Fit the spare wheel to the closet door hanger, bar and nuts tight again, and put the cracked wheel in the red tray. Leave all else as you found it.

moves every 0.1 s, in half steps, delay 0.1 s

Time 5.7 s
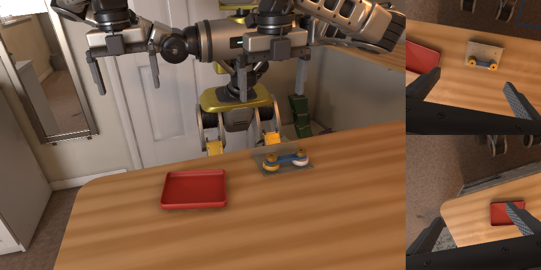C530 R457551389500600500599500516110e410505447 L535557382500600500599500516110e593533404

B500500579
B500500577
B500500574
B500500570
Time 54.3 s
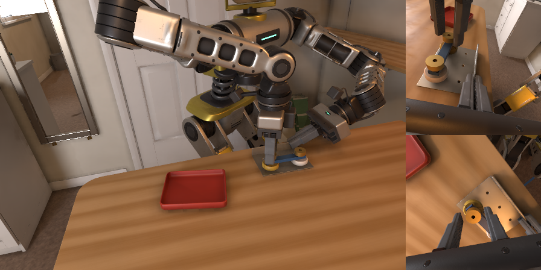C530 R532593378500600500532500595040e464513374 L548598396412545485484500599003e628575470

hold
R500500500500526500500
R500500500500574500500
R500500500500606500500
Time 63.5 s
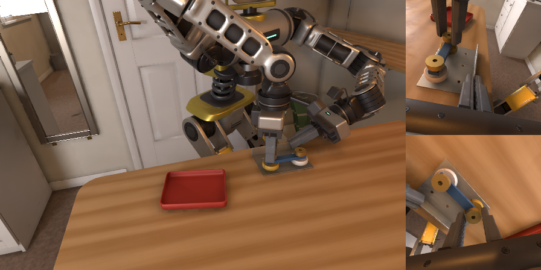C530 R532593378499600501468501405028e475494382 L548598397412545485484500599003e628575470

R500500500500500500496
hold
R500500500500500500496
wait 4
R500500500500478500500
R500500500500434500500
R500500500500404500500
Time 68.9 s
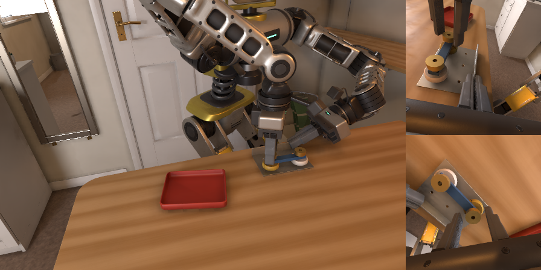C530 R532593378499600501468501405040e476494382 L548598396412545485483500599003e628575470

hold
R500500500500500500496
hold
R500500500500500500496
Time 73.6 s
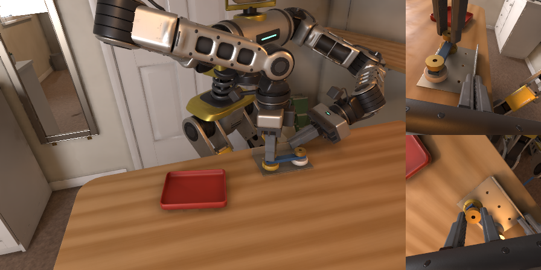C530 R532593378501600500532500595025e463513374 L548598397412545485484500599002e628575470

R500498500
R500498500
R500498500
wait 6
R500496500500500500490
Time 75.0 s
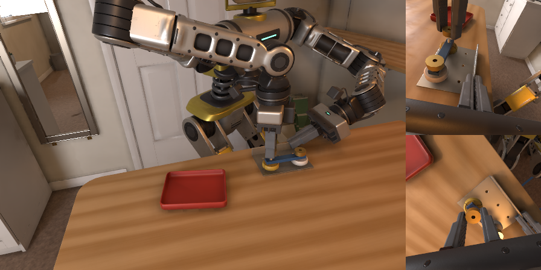C530 R532590378501600500532500595025e463513375 L548598397412545485484500599002e628575470

R500484498500512502500
R500490494502520500500
R500498488502528500500
R500500486500532500500
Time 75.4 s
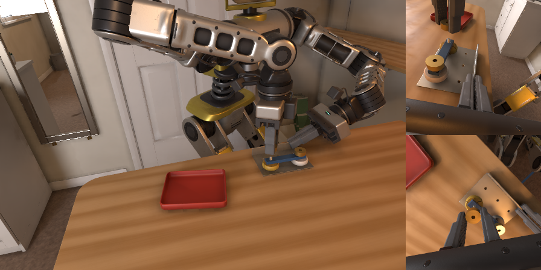C530 R532588377500600500543500590025e463511376 L548598397412545485484500599002e628575470

R500500484498532500500
R500500484500534500500
R500502484500534500500
R500502484500532500500
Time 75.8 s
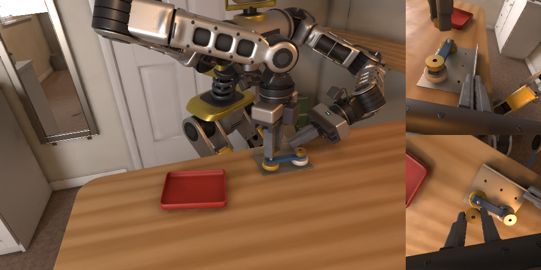C530 R532588373500600500565500576025e463511376 L548598397412545485484500599002e628575470

R502500484500532500500
R502500484500534500500
R500502484500534500500
R500502482500532500500
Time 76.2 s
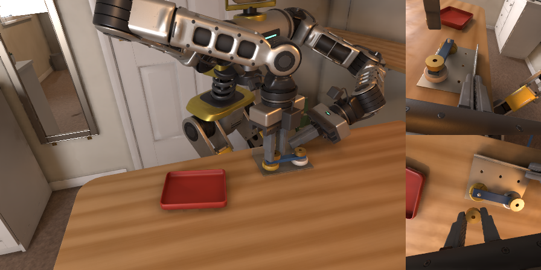C530 R532588370500600500582500557025e464510376 L548598397412545485483500599002e628575470

R500500484500532500500
R500500484500534500500
R502502484500534500500
R502504486500532500500
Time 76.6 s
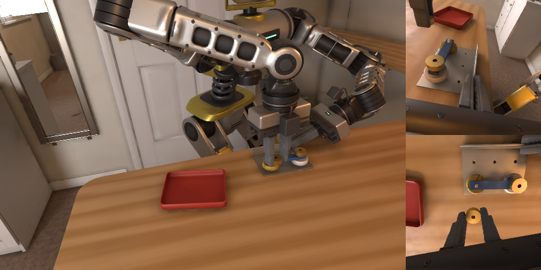C530 R532588366500600500594500534025e465509376 L548598397412545485483500599002e628575470

R500502484500532500500
R500500484500532500500
R500502486500534500500
R500502486500534500500
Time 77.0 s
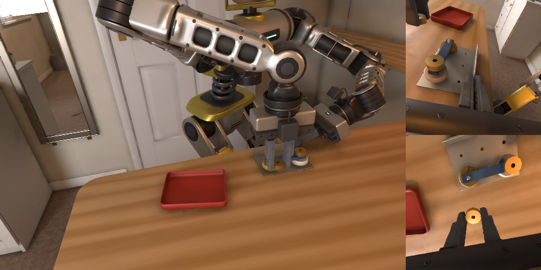C530 R532589363500600500600500509025e466508376 L548598397412545485483500599002e628575470

R500502484500532500500
R500502484498532500500
R500502486498534500500
R502502486500534500500
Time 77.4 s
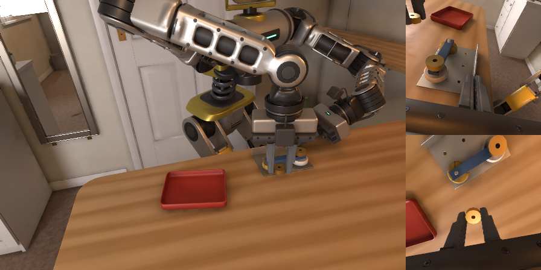C530 R532589359500600500598500480025e468506376 L548598397412545485483500599002e628575470

R502502486500534500500
R500502486500534500500
R500502486500534500500
R500502488500532500500
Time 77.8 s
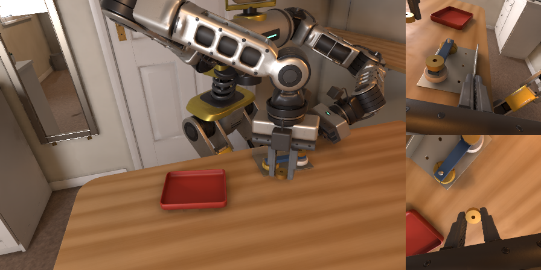C530 R533590356500600500591500458025e469506376 L548598396412545485483500599002e628575470

R500504488500532500500
R500504488500534500500
R500504490500534500500
R500506490500534500500
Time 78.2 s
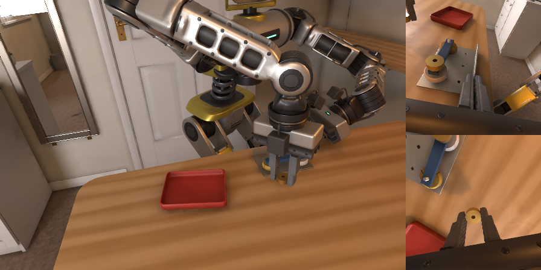C530 R533591353500600500577500436025e471505376 L548598396412545485483500599002e628575470

R500510490500534500500
R500512492500534500500
R500514492500532500500
R500514492500532500500
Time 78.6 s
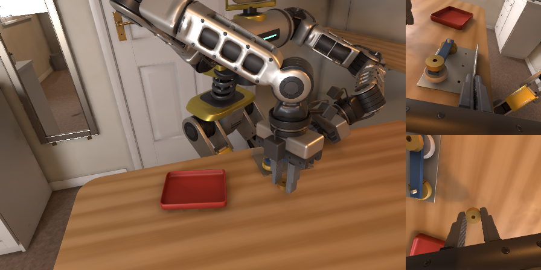C530 R533593351500600500557500418025e474504375 L548598396412545485483500599002e628575470

R500516492500532500500
R500516492500532500500
R500516494500530500500
R500514494500524500500
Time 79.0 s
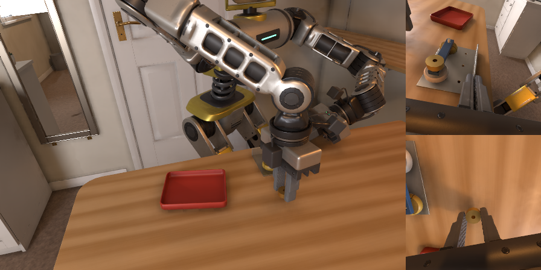C530 R533597350500600500535501406025e476504375 L548598396412545485483500599002e628575470

R500512494498520500500
R500510496498518500500
R500508498500514500500
R500506498500510500500
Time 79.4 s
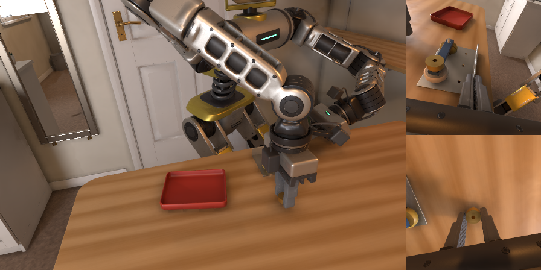C530 R533599349500600500520500402025e479504374 L548598396412545485483500599002e628575470

hold
R500500500500502500500
hold
hold
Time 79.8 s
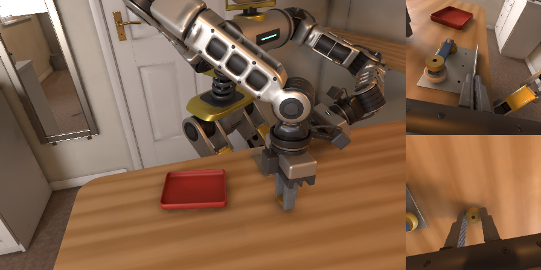C530 R533600348500600500517500401025e479504374 L548598396412545485483500599002e628575470

R500502500
hold
R500504500
R500504500
R500504500
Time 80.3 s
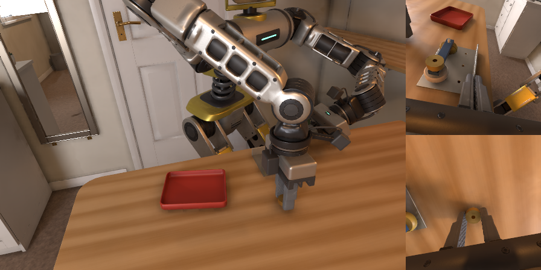C530 R533601348500600500517500401025e479504374 L548598396412545485483500599002e628575470

R500504500
R500506500
R500500500
hold
hold
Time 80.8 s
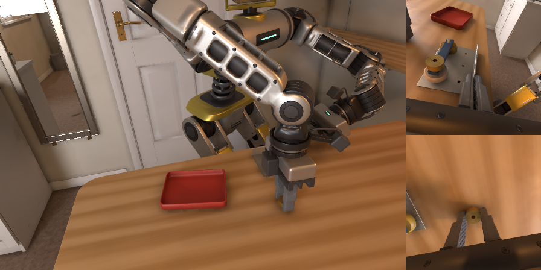C530 R533601348500600500517500401025e480504373 L548598397412545485483500599002e628575470

hold
hold
hold
R500500500500500500515
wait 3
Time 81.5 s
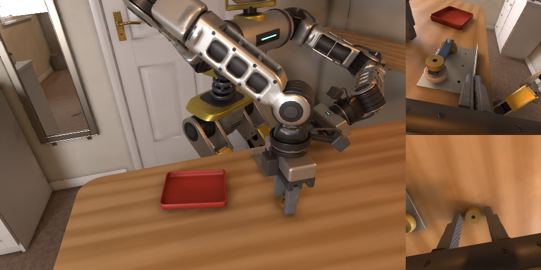C530 R533601348500600500517500401040e480504373 L548598397412545485483500599002e628575470

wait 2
R500496500
R500492500
R500486502500502500500
R500480502500504500500
R500476500500508500500
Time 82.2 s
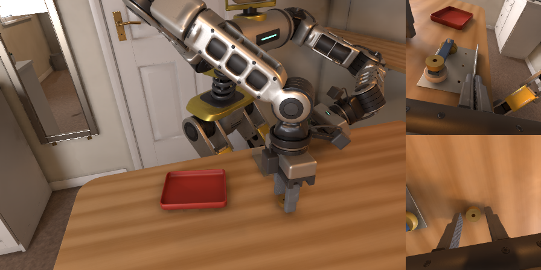C530 R533599348500600500516500401040e479503374 L548598397412545485484500599002e628575470

R500474500502512500500
R502476502502520500500
R504480506500528500500e494492506
R504484510500532500500e490500504
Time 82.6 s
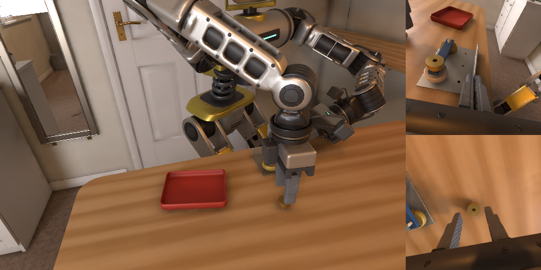C530 R533594349500600501506501400040e478501376 L548598397412545485483500599002e628575470

R506486512500532500500e494498504
R506488512500534500500e496498502
R508490512500534500500e496500500
R508492514500534500500e502496502
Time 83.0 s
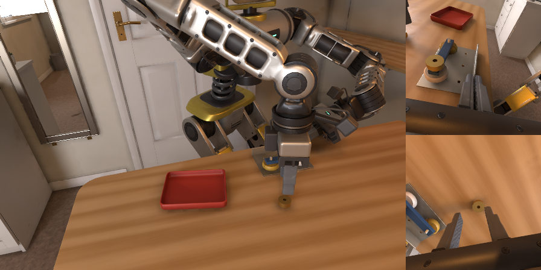C530 R534591351500600500481500402040e476501377 L548598397412545485483500599002e628575470

R506492514500534502500e506490506
R506492514500534500500e502496504
R508494514500534500500e496502500
R508496514500534500500
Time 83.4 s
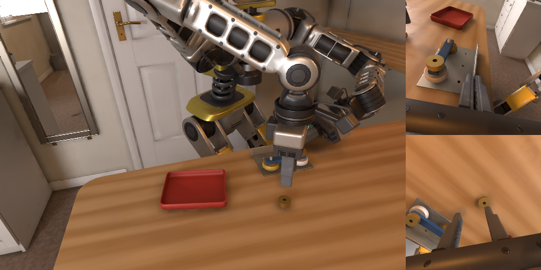C530 R536589354500600500456500410040e476500377 L548598397412545485483500599002e628575470

R508496514500534500500e500500500
R508494514500534500500e496504498
R508496516500532500500
R508498516500534500500e502500500
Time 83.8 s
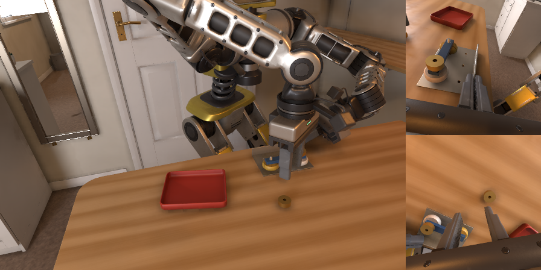C530 R537588357500600500434500425040e476500377 L548598397412545485483500599002e628575470

R508496514500534500500e498506496
R508496514502534500500e502500498
R508498516500534500500e508492504
R508498516500534500500e504496502
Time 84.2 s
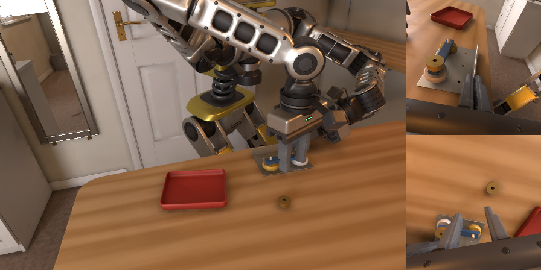C530 R539587361500600500416500445040e477500377 L548598397412545485483500599002e628575470

R506498516500534500500e500504498
R508498516500534500500e502502498
R508500514500534500500e504502498
R508500514500534500500e502504496
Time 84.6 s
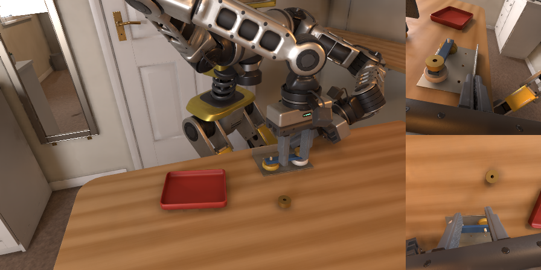C530 R541586365500600500404500472040e478499377 L548598397412545485483500599002e628575470

R508500514500534500500e504500498
R508500516500532500500e504500498
R509500518500532500500e502504496
R508500516502534500500e506502498
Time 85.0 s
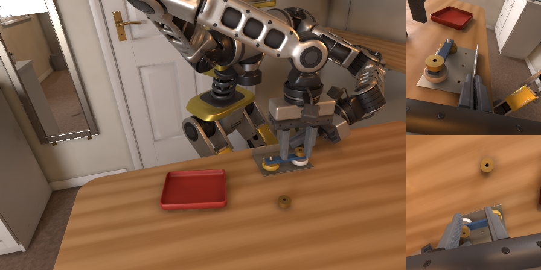C530 R542586368500600500400500494040e478499377 L548598397412545485483500599002e628575470

R508500516502534500500e506502498
R509500518500534500500e504504494
R509502518500534500500e508502496
R509502518500532500500e508502498
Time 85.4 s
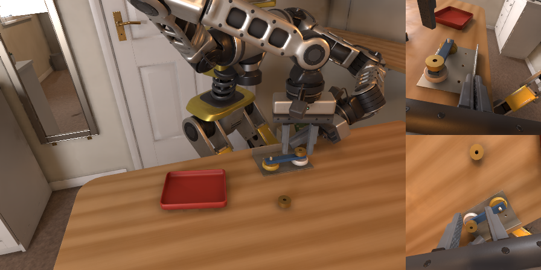C530 R544586372500600500402500521040e480500376 L548598397412545485483500599002e628575470

R509502520500532500500e506506494
R509502518500534500500e504510492
R510502516500534500500e506510492
R508504516500534500500e510502496
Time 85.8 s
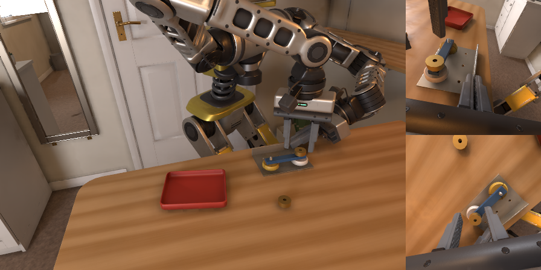C530 R547587376500600500411500545040e481501375 L548598396412545485483500599002e628575470

R508504516500534500500e512494500
R508504514500532500500e510500498
R508504514500530500500e506508494
R504506510500526500500e506506496
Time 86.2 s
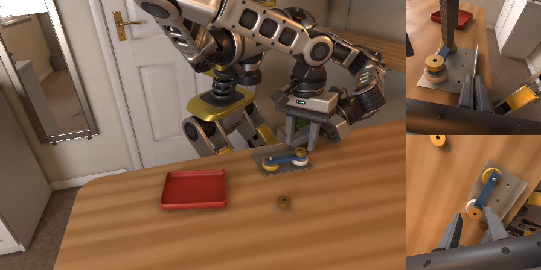C530 R549588379500600500425500566040e484501374 L548598397412545485483500599002e628575470

R502508506500522500500
R502514502500516500500
R500518500500508500500
R500514500
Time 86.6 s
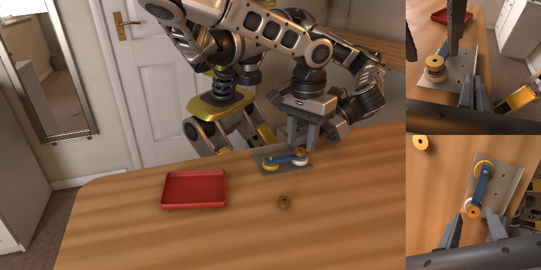C530 R549590381500600500438500578040e486502374 L548598397412545485483500599002e628575470

R500508500500502500500
R500504500
hold
hold
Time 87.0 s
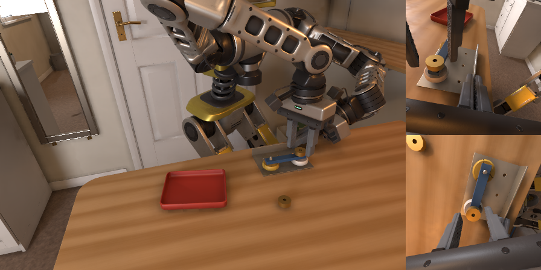C530 R549592381500600500439500579040e486502373 L548598397412545485483500599002e628575470

R500502500
R500504500
R500508500
R500508500500498498500
R502506500
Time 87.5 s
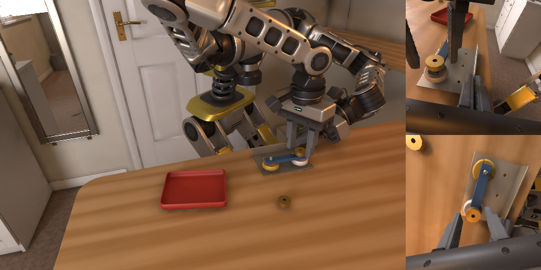C530 R549593381500600500439500579040e487503373 L548598397412545485483500599002e628575470

R502506500
hold
hold
hold
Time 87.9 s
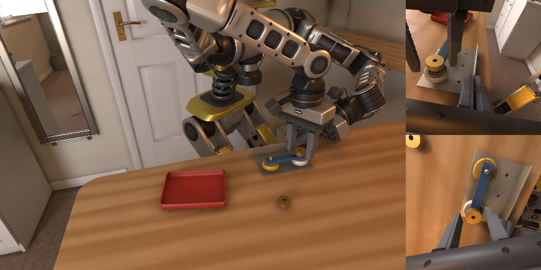C530 R549594381501600500438500579040e487503373 L548598397412545485483500599002e628575470

R500500500500500500496
hold
R500500500500500500496
hold
R500500500500500500496
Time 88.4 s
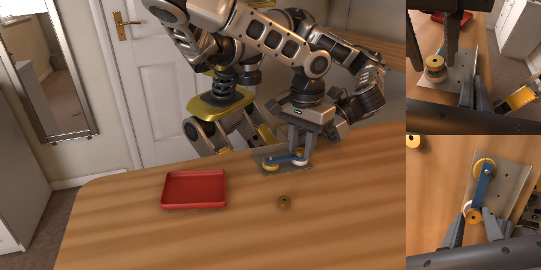C530 R549594381501600500438500579032e487503373 L548598397412545485483500599002e628575470

hold
R500500500500500500496
hold
R500500500500500500496
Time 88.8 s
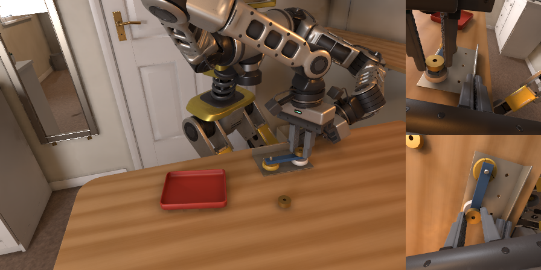C530 R549594381501600500438500579025e487503373 L548598396412545485483500599002e628575470

hold
R500500500500500500496
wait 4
R500500500500490500500
R500500500500474500500
R500500500500464500500
R500500500500460500500
